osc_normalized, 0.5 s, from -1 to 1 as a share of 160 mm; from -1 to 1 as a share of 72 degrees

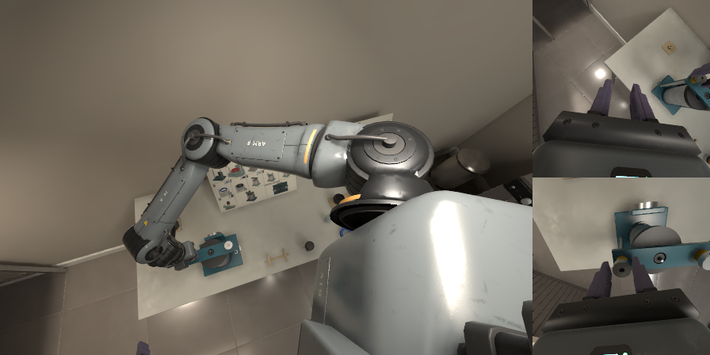R 463 -67 249, 0 0 -100, -81 -58 0, 38. L 470 197 344, 55 -21 -81, -36 -93 0, 34. Camera 174 -61 1050, 10 -43 -90, -97 -22 0

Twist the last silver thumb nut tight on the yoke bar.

[-0.002, 0.000, 0.001, -0.001, 0.001, 0.784, 0.20, 0.000, 0.000, 0.000, 0.000, 0.000, 0.000, 0.27]
